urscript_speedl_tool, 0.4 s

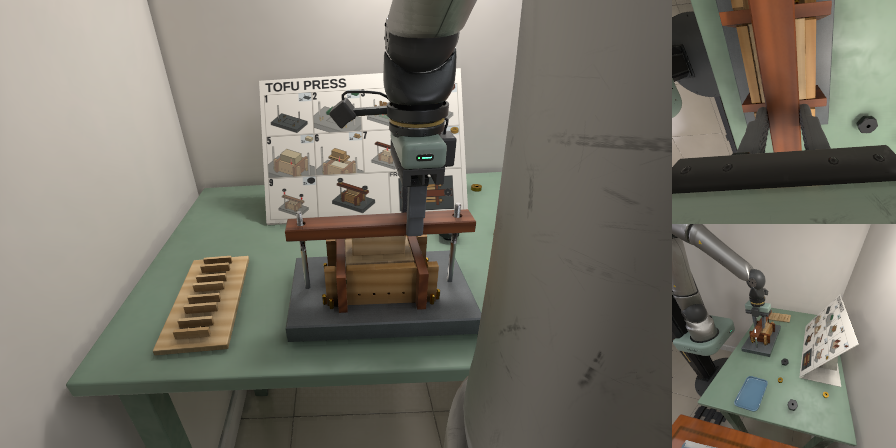R 87 255 445, 0 100 0, 0 0 100, 33. Base. Camera 1156, -3 50 87, 100 6 0

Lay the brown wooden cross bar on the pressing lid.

speedl(in_tool([0.000, 0.000, 0.000, 0.00, 0.00, 0.00]), a=5)
rq_move(148)
set_base([0.000, 0.000, 0.000])
